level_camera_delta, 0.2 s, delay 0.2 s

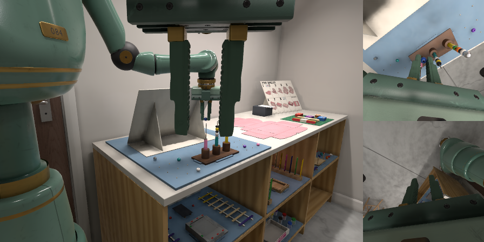R 19 40 176, 0 100 0, -99 0 11, 26. L 97 175 826, 2 99 10, 99 0 -15, 13. Base. Camera 1142, 0 23 97, 100 0 0

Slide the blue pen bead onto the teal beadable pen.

R500500500 L534482486500500501498 B500500500
